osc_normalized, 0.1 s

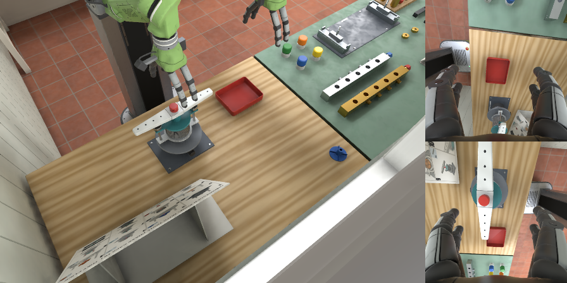R 528 -184 268, 0 0 -100, -100 0 0, 126, tips 18 -74 147, 18 74 147, -18 74 147, -18 -74 147. L 530 186 270, 0 0 -100, 100 0 0, 126, tips 18 74 147, 18 -74 147, -18 -74 147, -18 74 147. Base. Camera 1040 -470 901, -40 33 -85, 65 76 0

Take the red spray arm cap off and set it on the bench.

[0.000, -0.003, 0.000, 0.000, 0.000, 0.000, -1.00, 0.000, 0.000, 0.000, 0.000, 0.000, 0.000, 0.000, 0.000, 0.000, 0.000, 0.000, 0.000, 0.000, -0.003, 0.000, 0.000, 0.000, 0.000, -1.00, 0.000, 0.000, 0.000, 0.000, 0.000, 0.000, 0.000, 0.000, 0.000, 0.000, 0.000, 0.000, 0.045, -0.147, -0.020]
